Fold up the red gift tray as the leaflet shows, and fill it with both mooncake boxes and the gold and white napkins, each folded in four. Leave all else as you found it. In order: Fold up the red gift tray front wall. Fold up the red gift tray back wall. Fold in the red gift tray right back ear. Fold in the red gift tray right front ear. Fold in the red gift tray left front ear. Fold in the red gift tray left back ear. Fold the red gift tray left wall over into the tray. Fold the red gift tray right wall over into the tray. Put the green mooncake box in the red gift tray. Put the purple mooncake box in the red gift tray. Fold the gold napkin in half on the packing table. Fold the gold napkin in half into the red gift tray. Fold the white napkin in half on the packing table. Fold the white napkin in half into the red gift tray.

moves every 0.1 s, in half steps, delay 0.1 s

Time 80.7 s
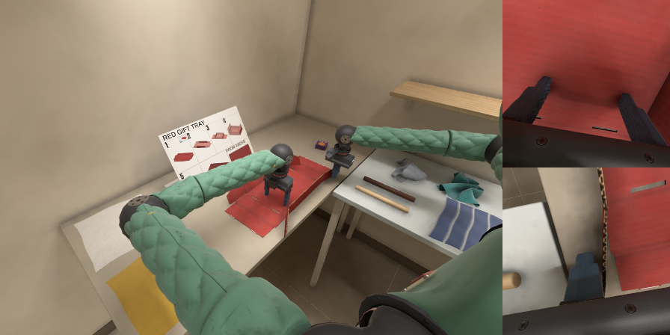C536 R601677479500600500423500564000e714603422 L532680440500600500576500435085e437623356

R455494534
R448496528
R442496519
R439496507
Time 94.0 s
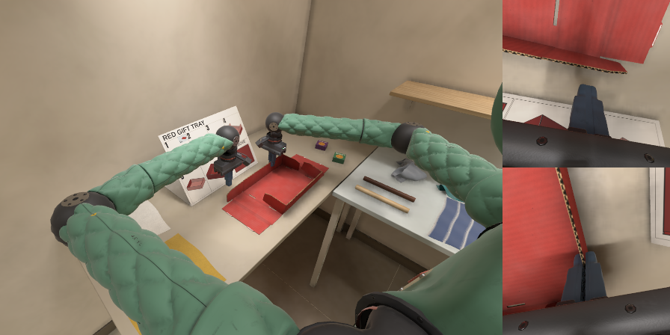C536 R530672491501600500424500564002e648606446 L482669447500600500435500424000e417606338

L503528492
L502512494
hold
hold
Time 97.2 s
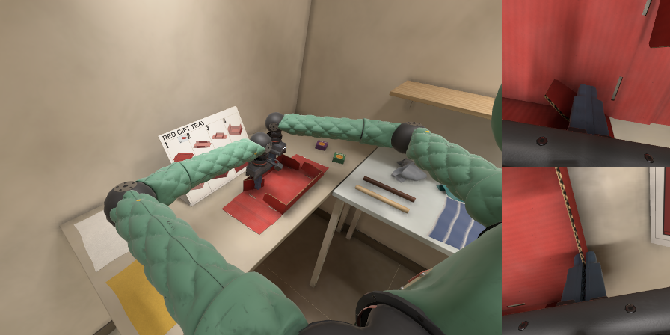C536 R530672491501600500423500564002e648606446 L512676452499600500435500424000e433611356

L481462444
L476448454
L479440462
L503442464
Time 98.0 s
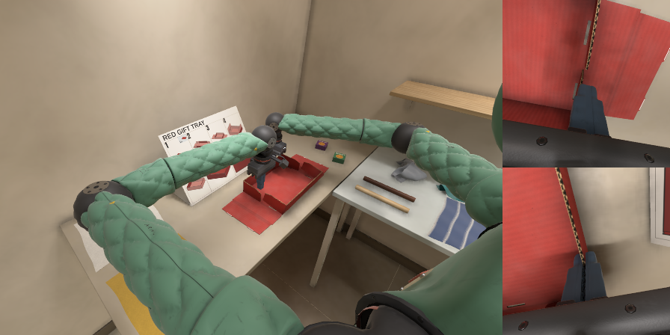C536 R530672491501600500423500564002e648606446 L516660434500600500435500424000e423604347

L553504466
L530512478
L511520489
L498524498
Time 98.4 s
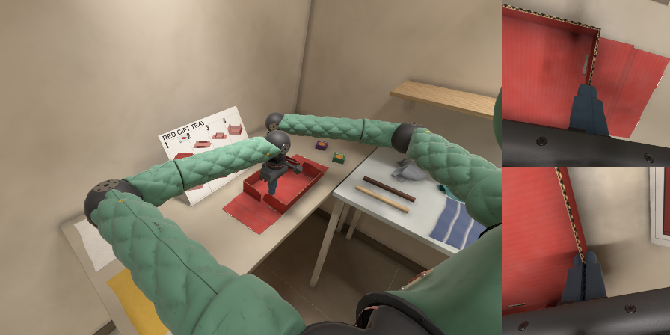C536 R530672491501600500423500564002e648606446 L525662428499600500435500424000e426606350

L496524502
hold
L500506498
L500502496
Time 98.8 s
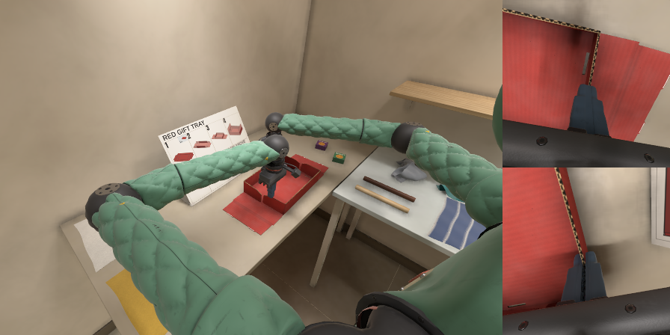C536 R530672490501600500423501564002e648606446 L524665429499600500435500424000e427608350

hold
hold
hold
L500486498
L497474494502500498500
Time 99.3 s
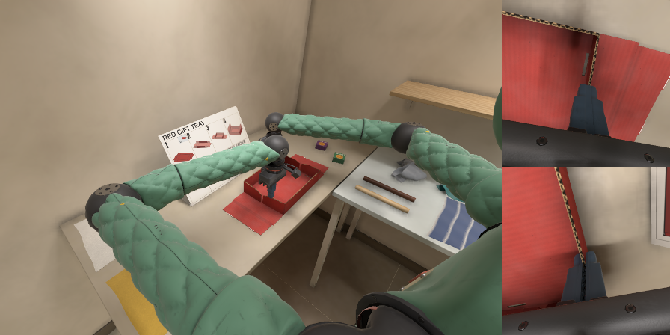C536 R530672490501600500423501564002e648606446 L524666429500600500435500424000e426608350

L474470480511500491500
L447474464522500482500
L432476452526500476500
L432480450528500476500
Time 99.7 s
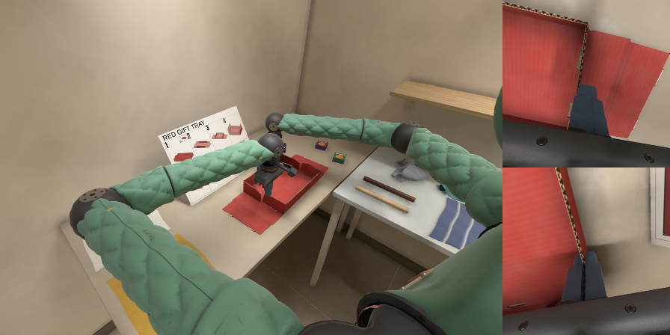C536 R530672491501600500423501564002e648606446 L519661426506600507435509424000e419608341

L438488455528500476500e432520372
L443496457528500476500
R500496498 L449506462528500476500
R502492498498502504500 L453516462528500476500
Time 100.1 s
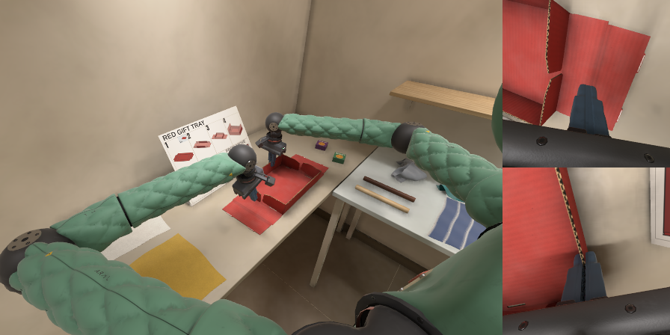C536 R530672490501600500423500564002e648606446 L506659417522594527439534429000e404611314

R502486500 L455520464528500476500
R502482500496500506500 L457522466528500476500
R502478500494500505500 L459528466528500478500
R504480500494500505500 L460540469526500478500
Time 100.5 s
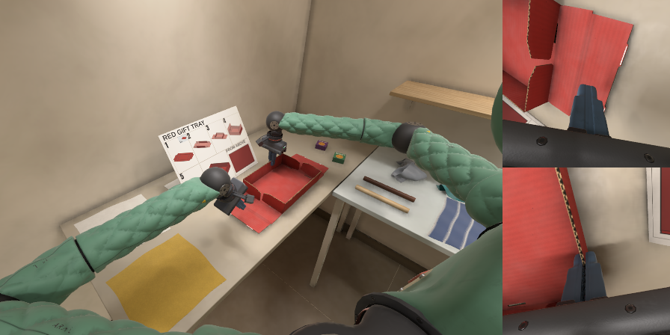C536 R530670491499600499424500565002e649606446 L496663410537582544446557438000e397617288

R504484500494500505500 L476560480517500483500
R502490500496500506500 L492574495509500493500
R504496502 L511558511
L520528520e509520537
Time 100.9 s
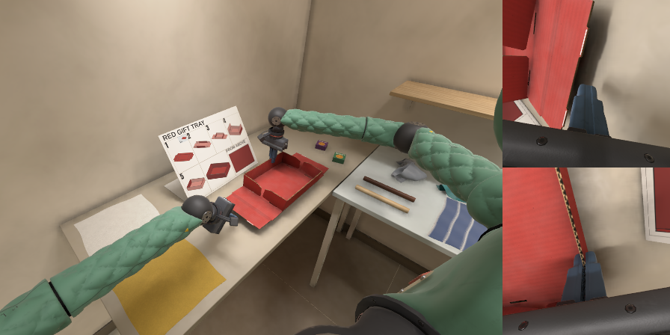C536 R530667491496600495424500565002e650606445 L491675405546571554454570446000e396623272

R502496500e484498503 L526504526500500500500
L526498526
L517496515
L508496505
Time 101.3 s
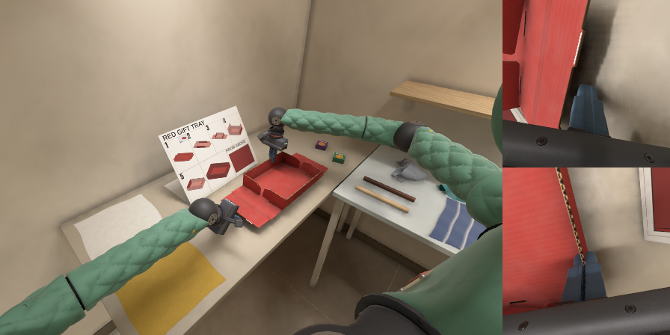C536 R530667491495600495424500565002e650605446 L495679410546571554454571446000e398626278

hold
hold
hold
hold
R506498500 L506498498
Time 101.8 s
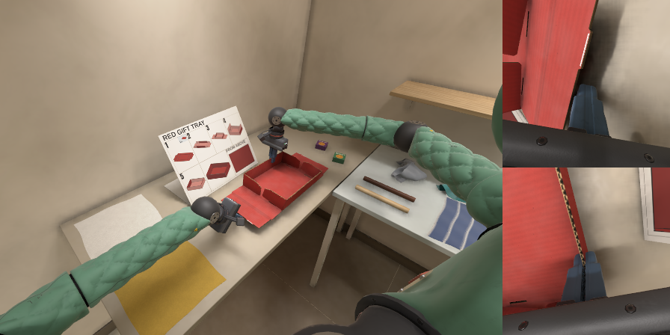C536 R530667491495600495424500565002e650605446 L495678411546571554454571446000e398626279

hold
L506498500
hold
hold
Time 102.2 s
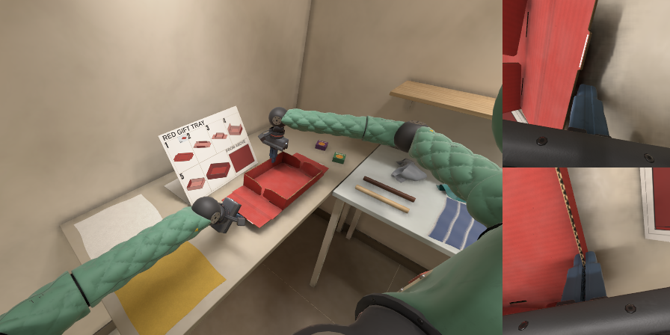C536 R530667491495600495424500565002e650605446 L496679411546571554454571446000e398627279

L509498507
R502498498 L517498515
R502502498500500500500 L518496520
R498506494500500500500 L518496520
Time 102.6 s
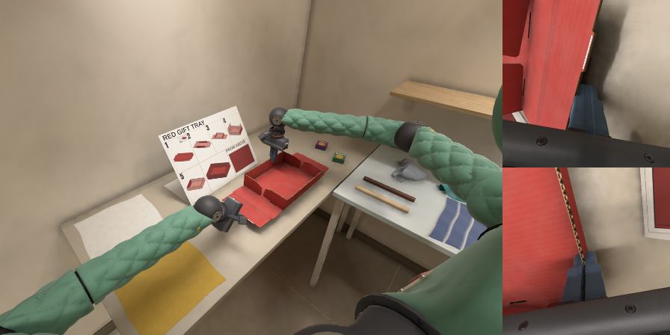C536 R531667492496600496424500565002e651605446 L497679413546571554454571446000e399627281

R495508490500500500500 L520496520
R495510488500498498500 L520494520
R497512488500498498500 L520490522
R497512488500500500500 L520488522
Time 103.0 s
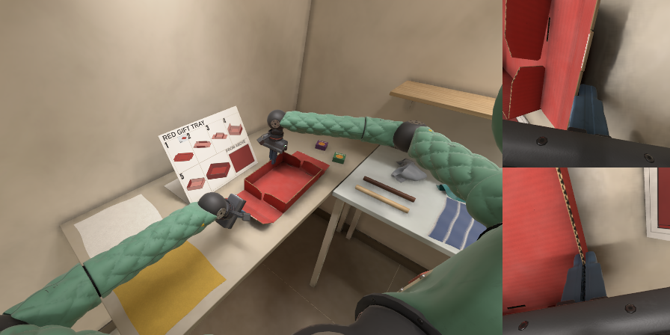C536 R530670492500600500423500564002e649605446 L500678416546571554454571446000e400629285

R497512490500500500500 L520486522
R497514490 L520488522
L516490519
hold
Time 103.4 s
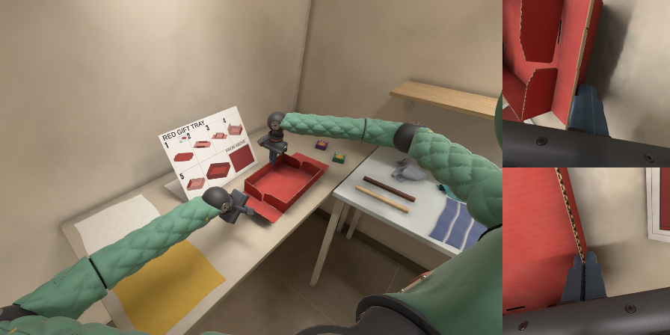C536 R530671492498600500423499564002e649606446 L503675419545571554453570446000e401629290

hold
hold
L508492505
L510486505502498500500
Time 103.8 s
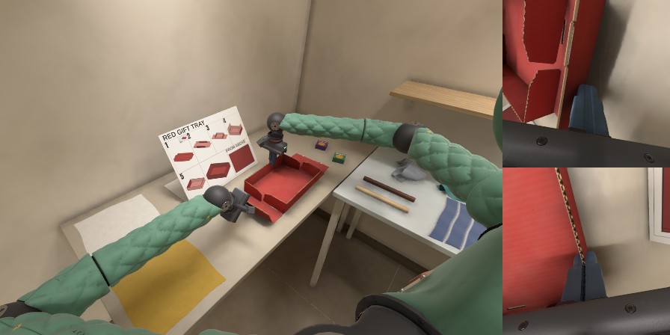C536 R530672492499600500423499564002e649606446 L503675420546571554454570446000e401629291

L513480509
L515478511
L517476515
L517476517
